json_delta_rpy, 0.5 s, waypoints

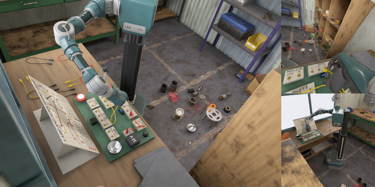R 495 44 907, -32 -4 -95, -11 99 -1, 0, tips 18 35 106, 20 55 108, 7 46 63, -10 43 56, -22 42 51. Base. Camera 1211 182 1791, -67 -3 -74, -19 97 14

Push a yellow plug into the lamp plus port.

{"arm": {"position": {"x": -48.0, "y": 15.9, "z": -54.8}, "rotation": {"roll": 0.5, "pitch": -2.1, "yaw": -0.4}, "thumb": {"thumb_x": 1.0, "thumb_y": 8.0, "thumb_z": -4.0}, "index": {"index_x": 0.1, "index_y": -7.8, "index_z": -4.1}, "middle": {"middle_x": 0.0, "middle_y": 0.0, "middle_z": 0.1}, "ring": {"ring_x": -0.1, "ring_y": -0.4, "ring_z": 0.4}, "little": {"little_x": -0.2, "little_y": -0.1, "little_z": 0.4}}}
